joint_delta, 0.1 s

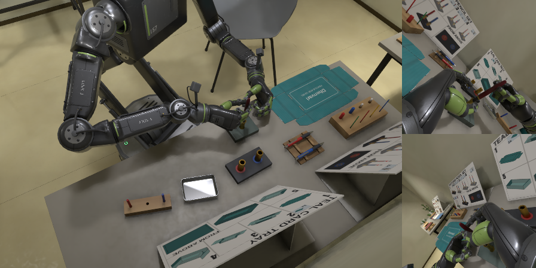R joints 46 55 -68 120 -3 -21 149, 489 -53 888, 19 96 -22, 98 -19 0, 2, tips 15 34 124, 16 57 125, 7 45 63, -10 43 56, -22 42 51. L joints 11 18 -23 98 93 -29 21, 489 0 818, 0 -100 0, -100 0 0, 40, tips 15 -19 125, 24 -74 125, 6 -74 126, -10 -40 66, -21 -39 60. Torso joints 306. Base. Camera 714 -633 1640, -31 45 -84, 80 60 3

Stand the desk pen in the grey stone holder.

R492499504497494503501498t501508497i501492497m500500500r500500500l501500500 L500500500500500500500501t500500500i500500500m500500500r500500500l500500500 B500500500
